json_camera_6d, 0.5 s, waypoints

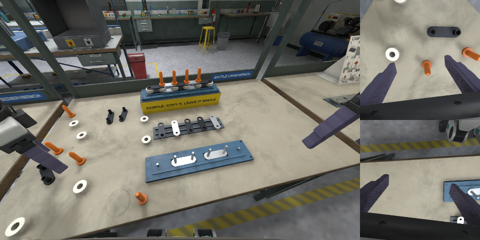R 390 55 295, 0 69 72, -100 0 0, 128. L -389 117 362, 0 71 70, -86 -35 36, 102. Base. Camera 449, 0 -69 -72
{"right": {"position": [0.390, 0.055, 0.295], "rotation": [-0.001, 0.723, -0.691, -1.000, -0.002, -0.001], "gripper": 0.128}, "left": {"position": [-0.389, 0.117, 0.362], "rotation": [-0.506, 0.604, -0.616, -0.862, -0.354, 0.362], "gripper": 0.102}, "base": [0.000, 0.000, 0.000]}

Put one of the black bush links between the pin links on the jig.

{"right": {"position": [0.390, 0.054, 0.295], "rotation": [-0.001, 0.723, -0.691, -1.000, -0.001, 0.000], "gripper": 0.128}, "left": {"position": [-0.473, 0.143, 0.375], "rotation": [-0.639, 0.554, -0.533, -0.769, -0.460, 0.444], "gripper": 0.097}, "base": [0.000, 0.000, 0.000]}
